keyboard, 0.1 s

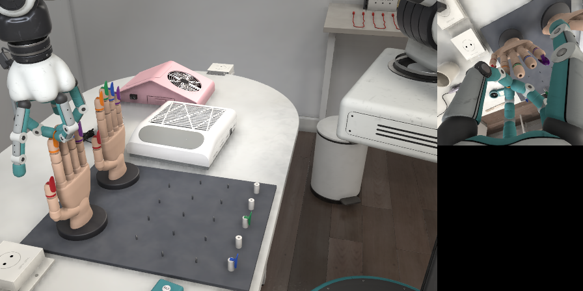R -279 369 676, 4 100 9, 100 -3 -5, 1, tips 0 -8 132, 91 -30 144, 6 5 131, -7 8 134, -91 -29 144. Camera 598, 0 50 87, 100 1 0

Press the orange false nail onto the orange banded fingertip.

> z8 thumb 0 -4 0 index 1 0 -1 middle 2 4 0 ring -3 4 -1 little -1 -1 -1
